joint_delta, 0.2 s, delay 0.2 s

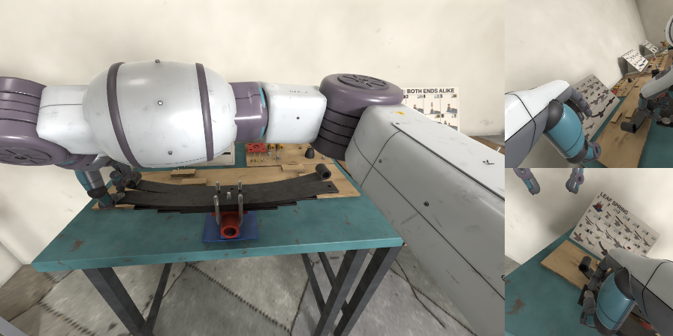R joints 135 1 -87 102 59 -98 97, 647 277 111, 6 0 -100, 100 2 6, 7, tips 24 38 134, 27 75 136, 9 55 83. L joints -20 98 69 93 138 -54 -37, 734 465 235, 22 -40 -89, -70 57 -43, 56, tips 21 -19 153, 30 -96 155, 5 -96 155. Torso joints 280. Base. Head -4 31. Camera 267 -6 403, 85 -6 -52, -7 -100 0

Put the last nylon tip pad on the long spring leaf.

R500500500500500500500507t500496500i499506500m500500508 L500500500500500500500499t500500500i500500500
